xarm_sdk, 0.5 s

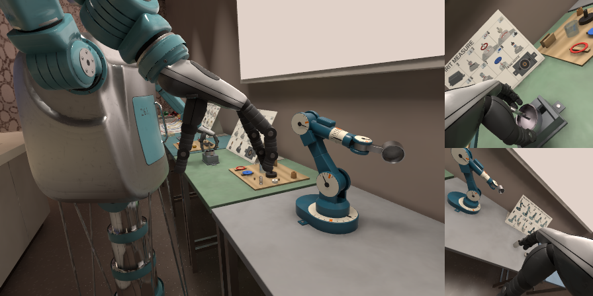R 346 -434 1163, 0 0 -100, 100 0 0, 96, tips 15 -12 123, 21 106 124, 4 106 125. L 238 646 930, 0 0 -100, -94 -34 0, 54, tips 15 -9 125, 21 -79 125, 4 -78 126. Base. Camera 359 -775 1264, -3 97 -23, 100 2 -7
right.set_servo_cartesian([346.5, -433.8, 1163.3, 180.0, 0.0, 90.0])
right.set_gripper_position(850)
right.move_thumb(15.0, -11.9, 123.1)
right.move_index(21.2, 105.6, 124.3)
right.move_middle(4.0, 106.2, 125.3)
left.set_servo_cartesian([238.5, 646.1, 930.0, -180.0, 0.2, -70.3])
left.set_gripper_position(482)
left.move_thumb(15.4, -9.5, 124.6)
left.move_index(21.1, -79.4, 125.4)
left.move_middle(4.1, -78.3, 125.6)
base.move(0.0, 0.0, 0.0)

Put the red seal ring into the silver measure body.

right.set_servo_cartesian([346.5, -433.9, 1163.4, 180.0, 0.0, 90.0])
left.set_servo_cartesian([265.8, 610.0, 988.2, -180.3, 0.0, -58.3])
left.set_gripper_position(569)
left.move_thumb(15.3, -7.2, 124.6)
left.move_index(21.2, -86.5, 125.5)
left.move_middle(4.0, -86.1, 125.7)
base.move(-0.1, 0.2, 0.0)
